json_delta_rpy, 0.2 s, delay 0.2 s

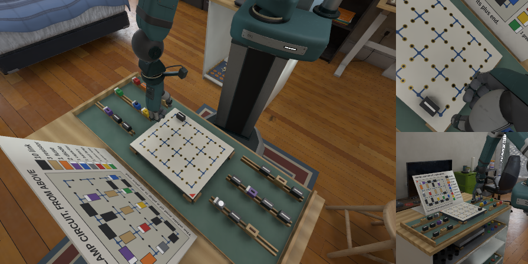R 414 -193 98, -59 13 -80, 78 -18 -60, 13, tips 15 45 122, 23 71 100, 5 74 105. Base. Camera 785 68 599, -53 -20 -83, -43 90 5

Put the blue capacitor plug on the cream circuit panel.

{"arm": {"position": {"x": 0.2, "y": -32.3, "z": -0.8}}}
